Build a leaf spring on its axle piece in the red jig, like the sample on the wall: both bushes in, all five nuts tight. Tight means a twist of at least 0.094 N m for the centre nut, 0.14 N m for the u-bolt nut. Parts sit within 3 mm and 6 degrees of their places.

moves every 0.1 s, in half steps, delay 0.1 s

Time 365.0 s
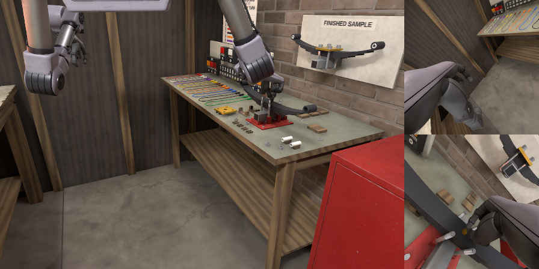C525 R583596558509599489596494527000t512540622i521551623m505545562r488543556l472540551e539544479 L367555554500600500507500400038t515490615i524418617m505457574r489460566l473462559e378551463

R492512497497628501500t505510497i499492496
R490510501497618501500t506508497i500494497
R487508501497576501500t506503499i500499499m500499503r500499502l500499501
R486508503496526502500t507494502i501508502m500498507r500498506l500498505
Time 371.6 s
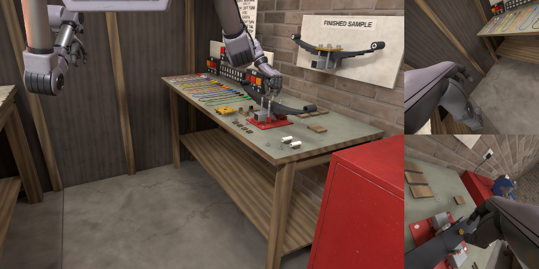C525 R582590558496599485580494440009t515530625i522563626m505544574r489540566l473537559e535537503 L367555554500600500507500400038t515490615i524418617m505457574r489460566l473462559e378551463

hold
Rt500498500i500502500
Rt500490501i501512502
Rt500476502i503527502
Rt500466500i503532500
Rt501470498i503529497
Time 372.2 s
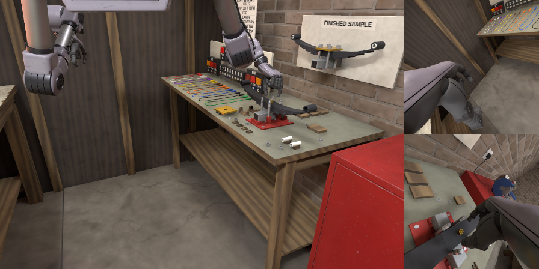C525 R582590558496599485580494440034t515514626i524582628m505544574r489540566l473537559e535537503 L367555554500600500507500400038t515490615i524418617m505457574r489460566l473462559e378551463

Rt501480496
Rt500490497
hold
hold
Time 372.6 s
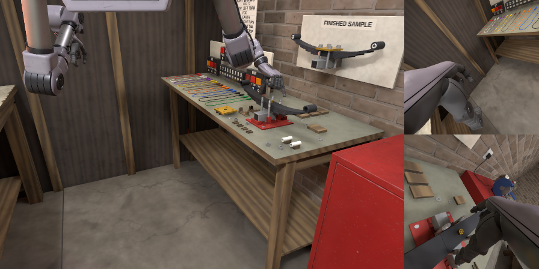C525 R582590558496599485580494440071t515488623i526604625m505544574r489540566l473537559e535537503 L367555554500600500507500400038t515490615i524418617m505457574r489460566l473462559e378551463

hold
R500500500501478503500t500503501i500497501
R499500502502454504500t500508502i500498501
R501502498502434504500i500495501
R500500500504426505500t500507501i500494500
